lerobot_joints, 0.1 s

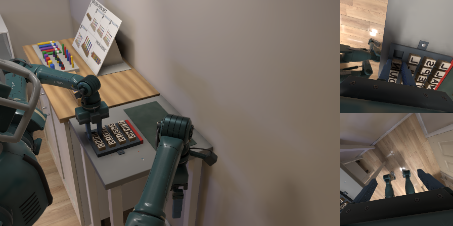R joints 100 18 -72 80 -83 113 -115, 478 -65 169, 0 0 -100, 0 -100 0, 110. L joints 72 105 -65 136 -82 92 -38, 257 393 30, 0 0 -100, 94 35 0, 27. Torso joints 301. Base. Camera 359 -667 837, 14 82 -56, 99 -14 3
{"right_j1.pos": 100.4, "right_j2.pos": 18.0, "right_j3.pos": -71.6, "right_j4.pos": 80.3, "right_j5.pos": -83.3, "right_j6.pos": 112.8, "right_j7.pos": -114.7, "right_grip.pos": 100, "left_j1.pos": 72.0, "left_j2.pos": 105.5, "left_j3.pos": -65.4, "left_j4.pos": 135.9, "left_j5.pos": -81.7, "left_j6.pos": 91.5, "left_j7.pos": -37.7, "left_grip.pos": 25, "t1.pos": 301.1, "forward.pos": 0.0, "left.pos": 0.0, "turn_left.pos": 0.0}

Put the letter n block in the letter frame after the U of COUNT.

{"right_j1.pos": 100.4, "right_j2.pos": 18.0, "right_j3.pos": -71.6, "right_j4.pos": 80.3, "right_j5.pos": -83.2, "right_j6.pos": 112.8, "right_j7.pos": -114.7, "right_grip.pos": 100, "left_j1.pos": 72.0, "left_j2.pos": 105.5, "left_j3.pos": -65.4, "left_j4.pos": 135.9, "left_j5.pos": -81.8, "left_j6.pos": 91.5, "left_j7.pos": -37.7, "left_grip.pos": 34, "t1.pos": 301.1, "forward.pos": -0.1, "left.pos": 0.0, "turn_left.pos": 0.0}
